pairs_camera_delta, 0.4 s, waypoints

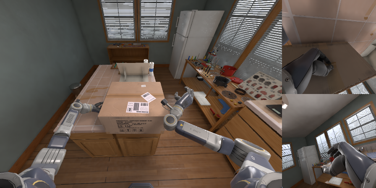R 261 -18 608, 16 -49 86, 79 -46 -41, 45, tips 15 17 124, 21 77 125, 4 77 125, -12 77 122, -28 79 109. L -297 77 812, 70 -48 52, -1 -74 -67, 0, tips 18 -41 124, 16 -55 125, 6 -44 66, -10 -40 59, -21 -40 53. Base. Head 0 41. Camera 1673, 0 -75 -66

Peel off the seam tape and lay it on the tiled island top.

R: position x=+0 y=+0 z=+1 grip=-1 thumb thumb_x=+0 thumb_y=+1 thumb_z=+1 index index_x=+0 index_y=-1 index_z=+0 middle middle_x=+0 middle_y=+0 middle_z=+0 ring ring_x=+0 ring_y=+0 ring_z=+0 little little_x=+0 little_y=+0 little_z=+0 | L: position x=-10 y=-1 z=+0 rotation rx=-0.5 ry=-7.0 rz=+7.9 grip=+1 thumb thumb_x=+6 thumb_y=-49 thumb_z=-36 index index_x=+12 index_y=+48 index_z=-38 middle middle_x=+0 middle_y=+0 middle_z=-3 ring ring_x=+0 ring_y=-1 ring_z=-1 little little_x=+0 little_y=-1 little_z=-2 | base forward=+0 left=+0 turn_left=+0.0 | head pan=+0.0 tilt=-0.1
